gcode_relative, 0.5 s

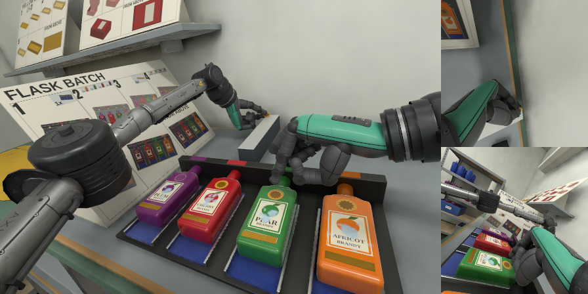R 500 112 87, -8 62 -78, 21 78 59, 0, tips 21 44 80, 17 48 125, 6 44 75, -10 40 67, -22 39 60. L 848 243 68, 64 -71 -29, -13 -47 87, 0, tips 15 -41 124, 16 -53 125, 6 -44 69, -10 -41 61, -21 -40 56. Base. Head 29 7. Camera 246 44 270, 77 47 -42, 45 -88 -17

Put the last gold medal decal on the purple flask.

T2 G91 G1 X0.0 Y0.2 Z9.0
